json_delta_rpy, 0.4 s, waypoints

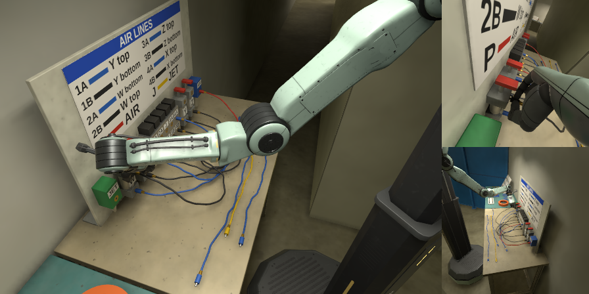R 409 549 132, 24 18 -96, 61 -79 0, 0, tips 23 44 128, 24 69 130, 8 54 76, -14 51 67. Base. Camera -245 605 762, 66 -36 -66, -48 -88 0

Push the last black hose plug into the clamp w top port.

{"arm": {"position": {"x": 9.0, "y": 5.9, "z": 0.4}, "rotation": {"roll": -0.2, "pitch": 0.2, "yaw": -2.4}, "grip": 0.01, "thumb": {"thumb_x": 2.3, "thumb_y": 21.1, "thumb_z": -13.2}, "index": {"index_x": 4.0, "index_y": -19.8, "index_z": -12.9}, "middle": {"middle_x": 0.0, "middle_y": -0.1, "middle_z": -0.8}, "ring": {"ring_x": 0.0, "ring_y": 0.0, "ring_z": 0.1}}, "base": {"forward": 0.4, "left": 0.0, "turn_left": 0.0}}
